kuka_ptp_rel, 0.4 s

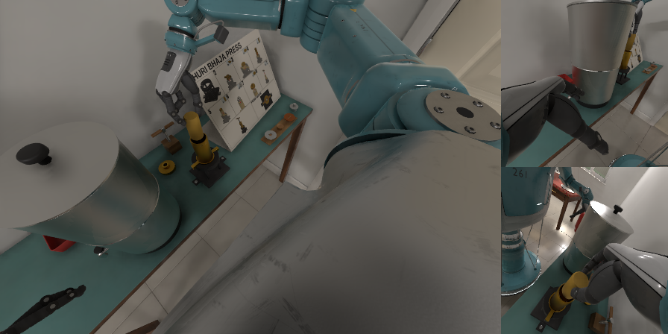R joints 102 52 -90 88 128 -79 -53, 471 -215 262, -21 0 -98, 0 100 0, 20, tips 15 22 124, 15 69 125, 6 45 63. L joints -24 56 15 137 86 -50 16, 313 205 152, -22 -63 -75, -94 33 0, 96, tips 15 12 123, 21 -106 124, 4 -106 125. Torso joints 270. Base. Camera 128 -52 570, 35 -40 -85, -76 -65 0

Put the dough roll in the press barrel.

R: PTP_REL {A1 -2.87, A2 0.11, A3 -1.77, A4 0.22, A5 -1.14, A6 3.34, A7 -2.45}
R: GRIP(4.7)
L: PTP_REL {A1 -0.08, A2 0.01, A3 0.20, A4 0.09, A5 0.08, A6 -0.05, A7 0.04}
